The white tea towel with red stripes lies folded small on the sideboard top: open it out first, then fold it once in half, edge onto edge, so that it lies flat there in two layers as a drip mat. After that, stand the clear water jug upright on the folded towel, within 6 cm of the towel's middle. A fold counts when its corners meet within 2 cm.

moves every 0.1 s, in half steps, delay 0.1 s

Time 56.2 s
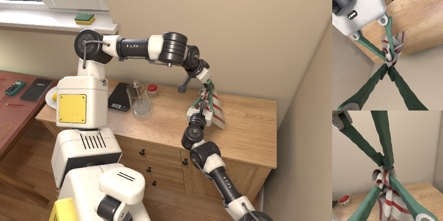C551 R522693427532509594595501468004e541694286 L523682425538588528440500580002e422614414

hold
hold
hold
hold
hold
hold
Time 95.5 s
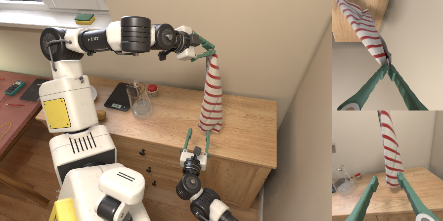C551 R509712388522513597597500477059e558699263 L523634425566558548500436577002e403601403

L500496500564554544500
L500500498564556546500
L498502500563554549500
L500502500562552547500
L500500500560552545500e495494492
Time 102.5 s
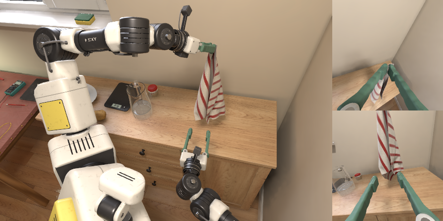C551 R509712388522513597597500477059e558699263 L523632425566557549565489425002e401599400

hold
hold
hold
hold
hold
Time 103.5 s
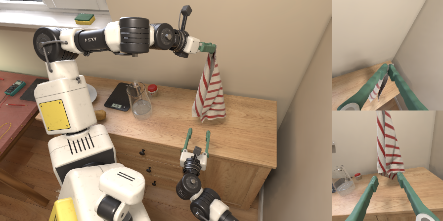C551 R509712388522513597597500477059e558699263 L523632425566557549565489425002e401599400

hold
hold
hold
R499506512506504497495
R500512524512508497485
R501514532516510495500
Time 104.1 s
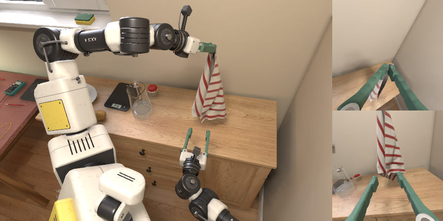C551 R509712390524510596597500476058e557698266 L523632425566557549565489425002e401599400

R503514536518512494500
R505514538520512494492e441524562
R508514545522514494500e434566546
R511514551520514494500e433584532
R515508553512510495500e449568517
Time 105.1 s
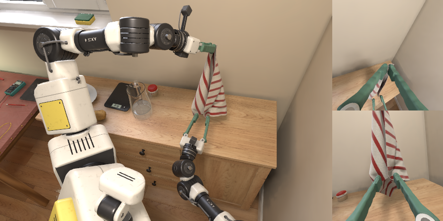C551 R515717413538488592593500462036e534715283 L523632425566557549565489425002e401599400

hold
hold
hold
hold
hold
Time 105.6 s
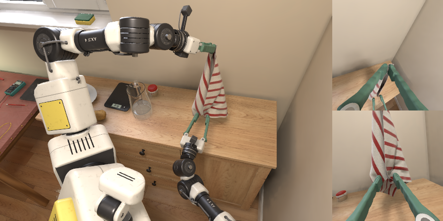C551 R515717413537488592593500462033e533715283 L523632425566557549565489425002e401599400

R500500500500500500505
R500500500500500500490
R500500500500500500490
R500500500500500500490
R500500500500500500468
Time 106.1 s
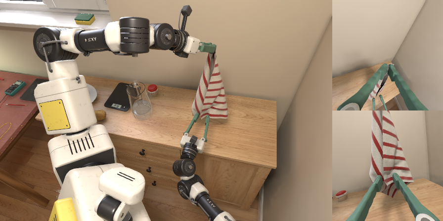C551 R515717414537488592593500462026e533715283 L523632425566557549565489425002e401599400

hold
hold
hold
hold
hold
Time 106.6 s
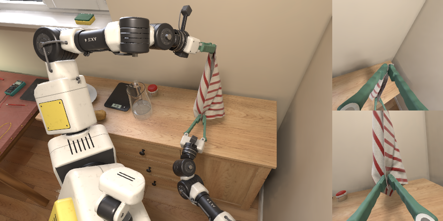C551 R515717413537488592593500462002e533715283 L523632425566557549565489425002e401599400

hold
hold
R500500500
hold
hold
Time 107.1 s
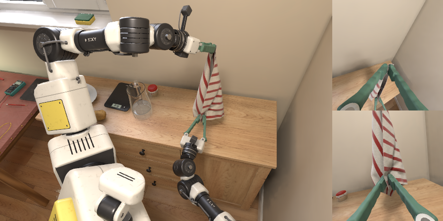C551 R515717413537488592593500463001e533715283 L523632425566557549565489425002e401599400

hold
hold
R506492497498498500500 L505502506504504504500
R511482493496496502500 L509502513511508507500
R519470488492494503500 L516504521519514510500e511512515
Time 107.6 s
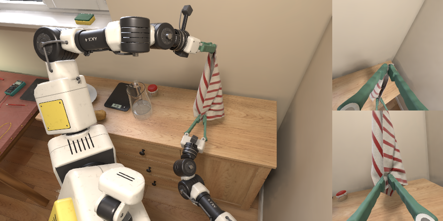C551 R516715413537489592593500463001e534715282 L524632426566557549564492423002e401599400

R525464484490494503500 L520504524525520514500e516520527
R529464483488492503500 L521506528527520514500e514516521
R529462483488492503500 L521506528527520514500
R530460479488492503500 L522502524528522516500
R532458479488490503500 L522500524528522516500
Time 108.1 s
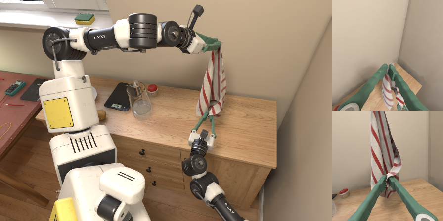C551 R523706409531499595595499469001e547709274 L529634433568554550548519414002e404602404

R534460481488490503500 L524502524527522514500
R533462483488492503500 L522502526527522514500
R531462483488492505500 L521504528528522516500e516518519
R528460481488492505500 L521504528528520516500e518522524
R528462481488492503500 L525508530528520516500
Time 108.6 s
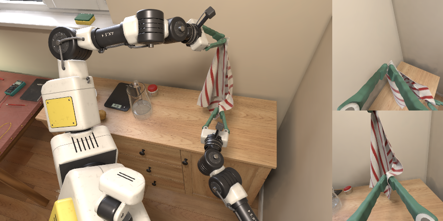C551 R532694403524510597597500476001e556706263 L535634440570552549525547415002e408604406

R529464483488492503500 L527508530529522513500
R527468484488494503500 L527512528529522513500e514522521
R525470486486496503500 L525516528527522514500e518526524
R523476488486496503500 L529524530528520516500e520518516
R521478488488498501500 L535526527529520513500
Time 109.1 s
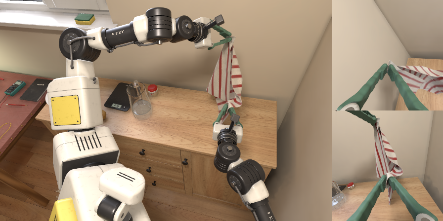C551 R539685399518521596598500482001e560699260 L543638448573549548500570428002e413609411

R519480486488498501500 L536530523529522513500e521518514
R515480487488498503500 L534536521529522513500e522530522
R513484491488500503500 L534538523529520513500e522528520
R515486493488500501500 L534538525529520513500e523520514
R515484491488500501500 L536538525529520513500e525516510
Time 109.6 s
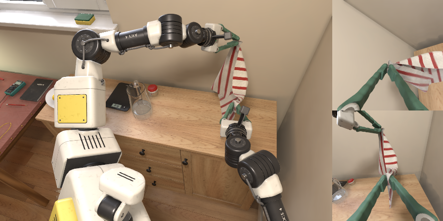C551 R544680396516531594599500483001e561690261 L553647455575547547477585452002e419614415

R515482489488500501500 L536540525529520513500e526526516
R515482489488500501500 L537540529529520513500e528534520
R515484491488500503500 L537542535529520513500e530532515
R515484493488500503500 L539542531529522513500
R517484490490500501500 L541540526529522513500
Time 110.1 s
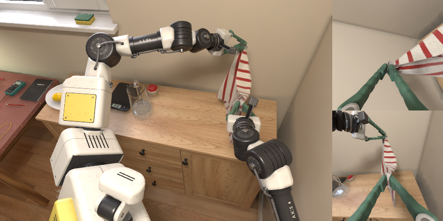C551 R548675393515541590599500483001e561680263 L563659463578545545458589483002e427621419

R517482488490502501500 L536536523529520513500
R515482489490502501500 L534534521527518512500
R511486491490500501500 L526528518521514510500
R509492493492500503500 L517520514515510507500
L509510507508506503500
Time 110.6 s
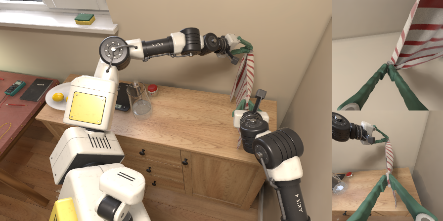C551 R552671390515549586599500483001e561670264 L572668469580544542447584512002e436625418

R500498498
hold
hold
hold
hold
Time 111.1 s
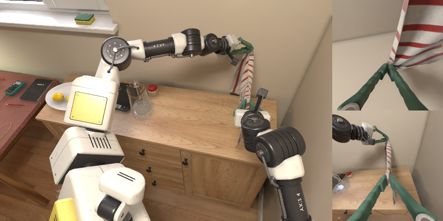C551 R553671390515550585598501483001e560669264 L573669470580543541447583515002e438626418

hold
hold
hold
hold
hold
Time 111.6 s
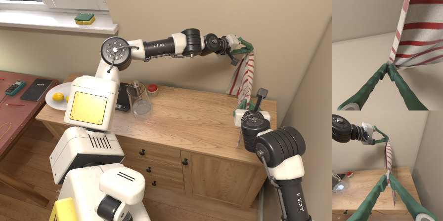C551 R553671390515550585598501483001e560669264 L573669470580543541447584515002e438626418

hold
hold
hold
hold
hold
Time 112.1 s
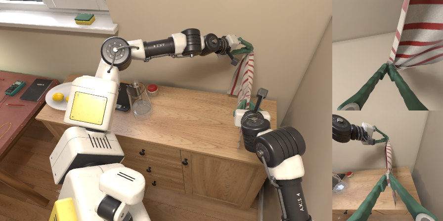C551 R553671390515550585598501483001e560669264 L573669470580543541447584515002e438626418

hold
hold
hold
hold
hold
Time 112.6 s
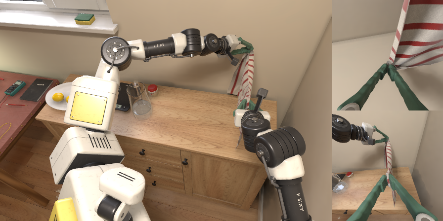C551 R553671390515550585598501483001e560669264 L573669470580543541447584515002e438626418

hold
hold
hold
hold
hold
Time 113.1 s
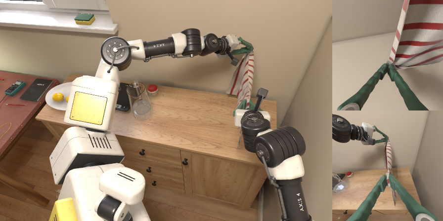C551 R553671390515550585598501483001e560669264 L573669470580543541447584515002e438626418

hold
hold
hold
hold
hold
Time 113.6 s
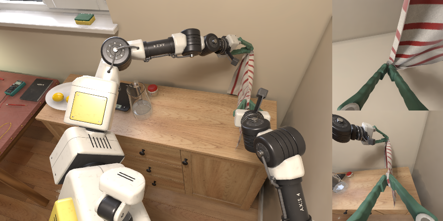C551 R553671390515550585598501483001e560669264 L573669470580543541447584515002e438626418

hold
hold
hold
hold
hold
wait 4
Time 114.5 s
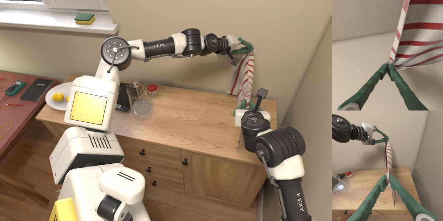C551 R553671390515550585598501483001e560669264 L573669470580543541447584515002e438626418

hold
hold
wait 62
R498520500 L500520500500500502500
R498544500 L502542500502502504500
R498566502 L502564500502502504500e505524514
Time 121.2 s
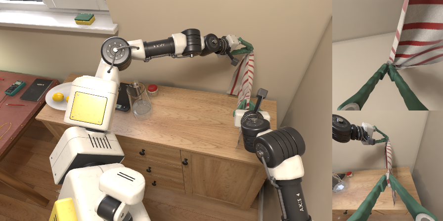C551 R552672390515550585598500483001e560670264 L573670469580544541446583515002e438626418

R498576500 L500572498501502506500e505528516
R489568491502498500500 L491564489501502506500
R478552478502496500500 L482548478501502506500
R469538473500494500500 L471536472501502508500
R460532478500490500500 L462532477499500510500
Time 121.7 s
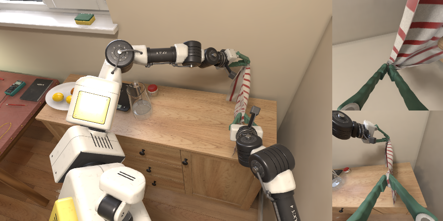C551 R550690388514549586599500484001e563684259 L571687467578547541443580517002e438631421

R444542497502486500500 L449542495495496514500
R431554516504484500500 L437554512493494517500
R424556523504484500500 L428558521494494519500
R422554523504484502500 L424556521496494518500e467506513
R421552519506484501500 L425558519494492519500
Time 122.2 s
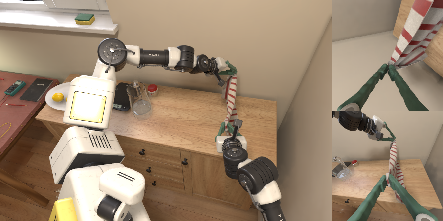C551 R534702388504548588600500496001e561696259 L556700466570558541432573512002e431630423

R423554515506484499500 L427562519494492519500
R427556517504484500500 L430560520494492519500
R428556521504486502500 L432560520491492517500
R426556521504488502500 L432558522489492517500
R425558517504488500500 L434558520489492517500
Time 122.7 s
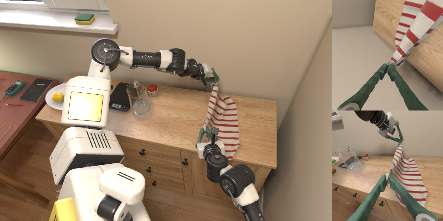C551 R513718393491544589599500510001e555710262 L536716472557571542421561502002e423632426

R427558517504488500500 L433560518489490517500e487518511
R431560516502490500500 L431562516489490517500
R431562518502490502500 L429560518489490515500
R433562518502490502500 L427558519489490515500
R435558518502490500500 L427558519489490515500
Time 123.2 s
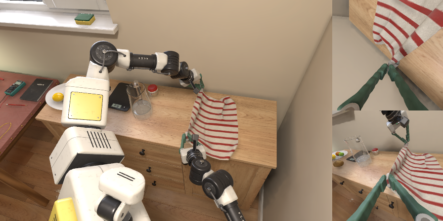C551 R493734398481542589598500520001e546722265 L517733477542583538413549490002e419636429

R436556520502490500500 L429558518489492515500
R434554520502490500500 L435556518489492515500
R434550520502492500500 L441550515489492513500
R441544517502492502500 L447542513491494511500
R449538515500492502500 L451538512493496511500
